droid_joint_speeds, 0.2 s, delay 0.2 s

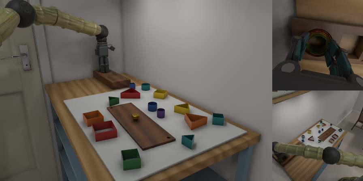R joints 121 -13 -21 51 26 -74 33, 994 -169 63, 0 0 -100, -66 -75 0, 53. Torso joints 455. Base. Camera -43 -1012 358, 82 48 -32, 50 -87 -2

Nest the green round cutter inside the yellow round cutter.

[0.00, 0.00, 0.00, -0.01, 0.00, -0.01, 0.00, 0.39, 0.000, 0.000, 0.000, 0.00]
